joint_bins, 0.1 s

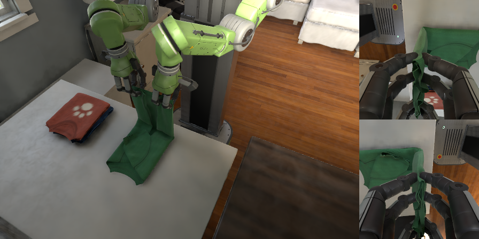R joints -17 -30 80 65 121 158 -49, 408 -57 955, -8 14 -99, -100 -3 7, 0, tips 18 -8 144, 18 7 145, -18 9 145, -18 -7 144. L joints -16 -30 77 69 118 162 -50, 405 63 955, -7 -14 -99, 100 2 -7, 0, tips 18 8 145, 18 -8 145, -18 -10 146, -18 7 144. Torso joints 747. Base. Camera 847 356 1490, -57 -31 -76, -48 88 0

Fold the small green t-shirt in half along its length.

128 134 123 125 129 125 129 0 128 128 128 128 128 128 128 128 128 128 128 128 129 134 124 123 128 127 128 0 128 128 128 128 128 128 128 128 128 128 128 128 128 128 128 128
